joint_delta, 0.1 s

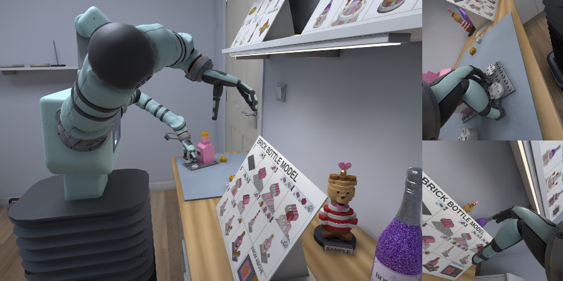R joints 122 87 -81 135 -148 124 -141, 413 -264 383, 16 -27 -95, 93 -27 23, 81, tips 13 -10 103, 18 89 104, 3 89 105. L joints 24 92 -49 112 124 -36 -45, 369 349 18, -1 0 -100, -51 86 0, 23, tips 13 -14 91, 14 -64 92, 5 -37 61. Torso joints 269. Base. Camera 228 -883 504, 19 94 -29, 98 -20 -2

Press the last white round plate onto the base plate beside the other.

Rt500500500 L500500500500500500500501t500501500i500500500m500500501 B500500500
